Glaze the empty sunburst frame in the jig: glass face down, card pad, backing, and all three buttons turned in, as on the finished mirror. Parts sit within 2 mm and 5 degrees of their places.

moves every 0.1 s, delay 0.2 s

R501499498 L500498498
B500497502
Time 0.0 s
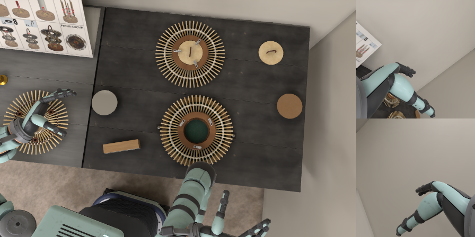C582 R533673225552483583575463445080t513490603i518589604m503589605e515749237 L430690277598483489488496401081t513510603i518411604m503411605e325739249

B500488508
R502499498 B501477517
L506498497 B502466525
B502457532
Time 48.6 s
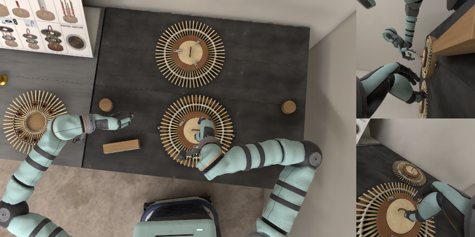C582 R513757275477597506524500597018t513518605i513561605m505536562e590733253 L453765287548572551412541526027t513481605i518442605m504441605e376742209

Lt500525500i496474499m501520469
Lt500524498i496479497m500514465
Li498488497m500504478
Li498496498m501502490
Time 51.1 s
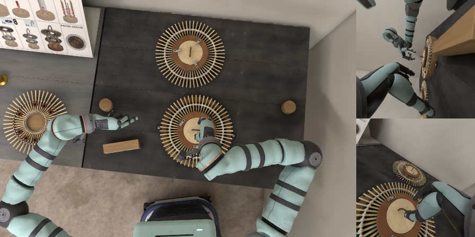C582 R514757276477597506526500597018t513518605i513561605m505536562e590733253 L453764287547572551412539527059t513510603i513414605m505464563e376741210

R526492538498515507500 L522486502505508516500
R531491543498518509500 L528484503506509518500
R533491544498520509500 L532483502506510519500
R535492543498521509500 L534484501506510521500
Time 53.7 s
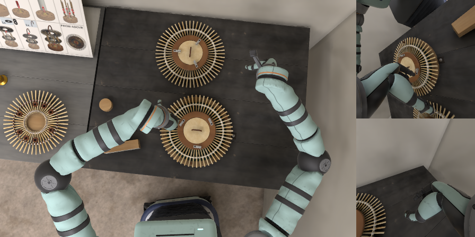C582 R557750327452584526584535542018t513518605i513561605m505536562e597737249 L489758289503579562437453562055t513507604i513415605m505464563e416711237

L505505493500500500500
L509500489
L511498491
L511499494
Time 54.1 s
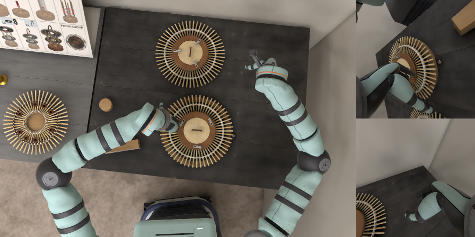C582 R557750327452584526584535542018t513518605i513561605m505536562e597737249 L491764287503579562437454563055t513507604i513415605m505464563e415715238

L509499498
L509498500
L508498501
L505498502
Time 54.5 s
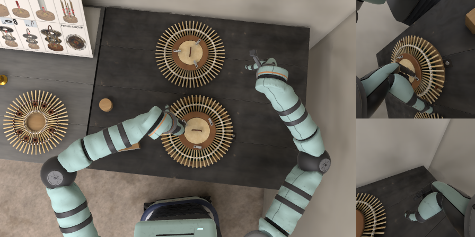C582 R557750327452584526584535542018t513518605i513561605m505536562e597737249 L496764286503579562438453563055t513507604i513415605m505464563e418715239

L502498501
hold
L496495498
L491491493i498499499
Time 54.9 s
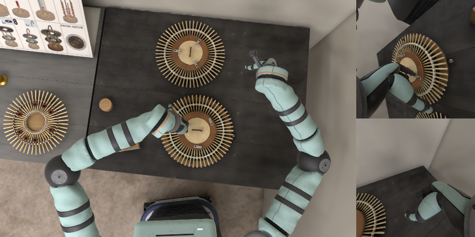C582 R557750327452584526584535542018t513518605i513561605m505536562e597737249 L498763286503579561438454563055t513507604i514415605m505464563e421715240

L489489480
L491490467
L502493461
L516497462
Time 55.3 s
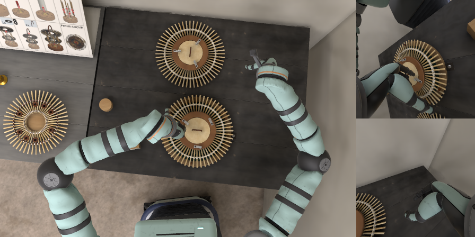C582 R557750327452584526584535542018t513518605i513561605m505536562e597737249 L494760281503579562437453563055t513507604i512415605m505464563e417713238

L531502469i500501501
L539506478
L526508488
L508508497
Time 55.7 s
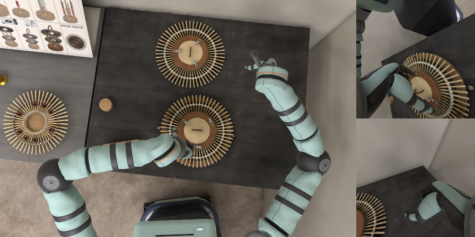C582 R557750327452584526584535542018t513518605i513561605m505536562e597737249 L506761265503579562438453562055t513507604i512414605m505464563e422710239

L501504505
L501500510
L500499511
L498499510
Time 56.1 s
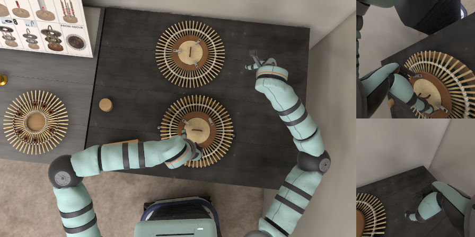C582 R557750327452584526584535542018t513518605i513561605m505536562e597737249 L509763266503579562437454563055t513507604i512415605m505464563e424711240

L495499509
L493499507
L492498504
L493498502
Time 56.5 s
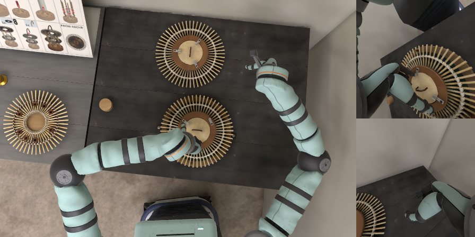C582 R557750327452584526584535542018t513518605i513561605m505536562e597737249 L508764271503579561438454563055t513507604i512415605m505464563e425713240

L496498501i501500500
hold
L503495496
L509491494
